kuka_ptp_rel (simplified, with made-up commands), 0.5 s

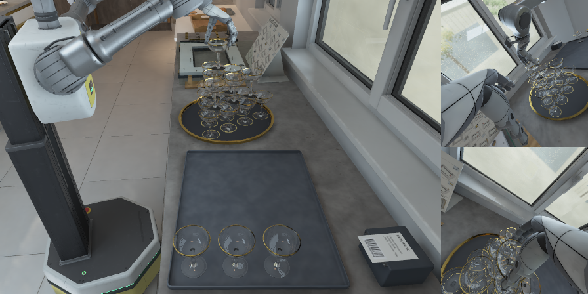R joints 115 26 -85 69 -98 92 -89, 653 79 334, -1 0 -100, 90 -44 -1, 79, tips 9 -9 133, 25 84 136, 6 88 136, -11 86 131. L joints 11 96 19 127 111 -55 4, 517 348 384, 23 -21 -95, -71 63 -31, 104, tips 9 10 133, 25 -112 135, 6 -113 135, -11 -113 131. Torso joints 676. Base. Camera 249 -1123 704, 26 77 -58, 95 -32 0

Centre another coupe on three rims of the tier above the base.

R: PTP_REL {A1 -0.24, A2 -0.02, A3 -0.12, A4 0.10, A5 -0.15, A6 -0.21, A7 0.13}
R: GRIP(63.6)
R: SET_middle({middle_x 1.1, middle_y 0.4, middle_z 0.2})
L: PTP_REL {A1 0.05, A2 0.03, A3 -0.08, A4 0.00, A5 0.01, A6 0.04, A7 0.00}
